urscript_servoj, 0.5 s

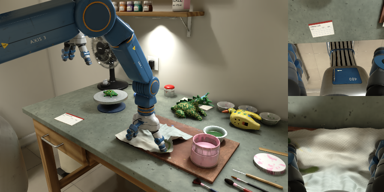R joints 15 60 -6 82 -24 34 -90, 527 -301 32, 0 1 -100, -4 100 1, 115, tips 0 -74 114, 15 69 117, -15 68 117. L joints -29 41 -16 86 -10 60 112, 514 51 298, 0 0 -100, 0 -100 0, 115, tips 0 72 116, 15 -71 117, -15 -71 117. Torso joints 253. Camera -23 -741 491, 72 59 -37, 63 -78 -1
servoj([0.2625, 1.0500, -0.1001, 1.4304, -0.4270, 0.5968, -1.5683]) # right
rq_move(0) # right
set_thumb([0.000, -0.074, 0.114]) # right
set_index([0.015, 0.069, 0.117]) # right
set_middle([-0.015, 0.068, 0.117]) # right
servoj([-0.5064, 0.7138, -0.2780, 1.5083, -0.1789, 1.0469, 1.9533]) # left
rq_move(0) # left
set_thumb([0.000, 0.072, 0.116]) # left
set_index([0.015, -0.071, 0.117]) # left
set_middle([-0.015, -0.071, 0.117]) # left
set_torso([0.253])

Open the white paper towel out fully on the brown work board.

servoj([0.2667, 1.0550, -0.0981, 1.4260, -0.4259, 0.5999, -1.5724]) # right
set_index([0.016, 0.071, 0.118]) # right
set_middle([-0.015, 0.073, 0.117]) # right
servoj([-0.5062, 0.7143, -0.2779, 1.5072, -0.1787, 1.0474, 1.9530]) # left
